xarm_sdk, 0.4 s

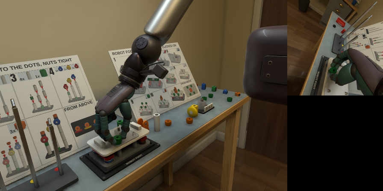R 429 164 76, -1 -1 -100, 22 98 -1, 15, tips 13 29 124, 24 60 125, 6 59 125, -10 43 56, -22 42 51. Base. Camera 51 398 329, 71 -63 -31, -68 -74 -6
arm.set_servo_cartesian([429.0, 164.1, 76.0, -179.2, -0.5, 167.2])
arm.set_gripper_position(133)
arm.move_thumb(12.9, 29.3, 124.4)
arm.move_index(23.6, 59.6, 124.8)
arm.move_middle(6.4, 59.2, 124.6)
arm.move_ring(-10.2, 42.9, 56.1)
arm.move_little(-22.0, 41.9, 50.8)
base.move(0.0, 0.0, 0.0)

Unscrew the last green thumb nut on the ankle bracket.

arm.set_servo_cartesian([432.8, 162.8, 75.8, -180.1, -0.1, 226.9])
arm.set_gripper_position(0)
arm.move_thumb(15.0, 45.9, 119.3)
arm.move_index(23.3, 56.3, 123.4)
arm.move_middle(5.4, 54.0, 122.4)
arm.move_ring(-10.4, 43.2, 56.0)
arm.move_little(-21.5, 41.8, 51.0)
base.move(-0.3, 0.2, 0.0)
